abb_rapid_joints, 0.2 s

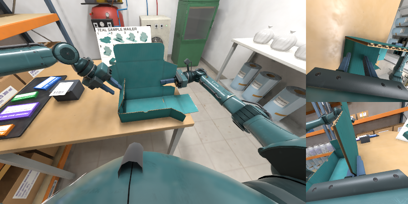R joints 51 34 -41 61 -44 78 -86, 562 -133 111, 0 100 -8, 100 0 0, 2. L joints 105 44 -106 98 116 -55 47, 505 105 128, 12 -51 -85, -2 -86 51, 38. Torso joints 304. Base. Camera 108 -12 433, 68 -11 -72, -15 -99 0
T_ROB_R: MoveAbsJ [50.8,33.7,-41.5,61.2,-44.2,77.8,-86.1], vmax, fine, tool0;
T_ROB_R: g_MoveTo 2.5;
T_ROB_L: MoveAbsJ [105.3,44.2,-106.1,98.0,115.6,-55.3,46.5], vmax, fine, tool0;
T_ROB_L: g_MoveTo 37.6;
Set_torso [304.0];
Set_base [0.0,0.0,0.0];

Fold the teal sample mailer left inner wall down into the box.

T_ROB_R: MoveAbsJ [50.7,33.7,-41.8,61.1,-44.8,77.6,-86.3], vmax, fine, tool0;
T_ROB_R: g_MoveTo 0.4;
T_ROB_L: MoveAbsJ [110.2,39.0,-111.6,100.3,107.4,-54.4,56.2], vmax, fine, tool0;
T_ROB_L: g_MoveTo 53.7;
Set_torso [305.1];
